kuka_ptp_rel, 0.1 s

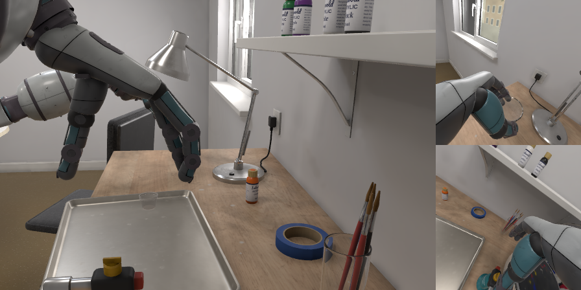R joints 152 30 -76 118 -95 102 -93, 601 29 272, 0 0 -100, 100 0 0, 119, tips 21 -14 152, 30 130 154, 6 130 155. L joints -30 79 86 85 86 -52 57, 650 855 173, 62 -37 -69, -52 -85 -1, 53, tips 21 -19 153, 30 -92 154, 6 -92 154. Torso joints 269. Camera 655 -423 421, 12 96 -27, 99 -13 1

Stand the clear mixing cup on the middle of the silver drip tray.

R: PTP_REL {A1 -0.07, A2 0.05, A3 -0.03, A4 0.05, A5 -0.04, A6 -0.04, A7 0.00}
L: PTP_REL {A1 -1.26, A2 -1.66, A3 1.44, A4 3.30, A5 1.25, A6 -0.32, A7 -0.43}
L: GRIP(38.1)
